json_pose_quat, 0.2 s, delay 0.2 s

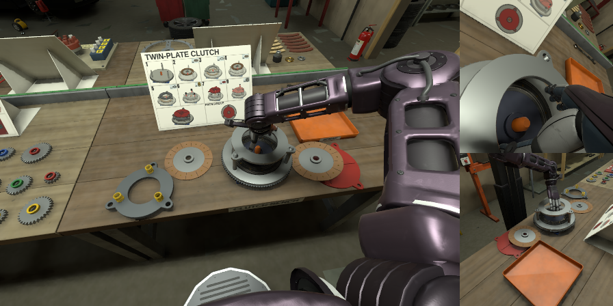R 492 -203 960, -22 0 -98, 83 -53 -18, 81, tips 34 8 105, 22 113 89, 4 115 98, -13 108 95, -32 103 71. Base. Head -13 52. Camera 126 -20 1433, 60 -14 -79, -23 -97 0
{"arm": {"position": [0.492, -0.203, 0.960], "rotation": [0.051, -0.868, -0.484, 0.096], "gripper": 0.081, "thumb": [0.034, 0.008, 0.105], "index": [0.022, 0.113, 0.089], "middle": [0.004, 0.115, 0.098], "ring": [-0.013, 0.108, 0.095], "little": [-0.032, 0.103, 0.071]}, "base": [0.000, 0.000, 0.000], "head": [-0.231, 0.907]}

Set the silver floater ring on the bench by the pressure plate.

{"arm": {"position": [0.493, -0.203, 0.967], "rotation": [0.046, -0.869, -0.484, 0.095], "thumb": [0.038, -0.024, 0.094], "index": [0.022, 0.116, 0.086], "middle": [0.003, 0.129, 0.085], "ring": [-0.020, 0.120, 0.084]}}
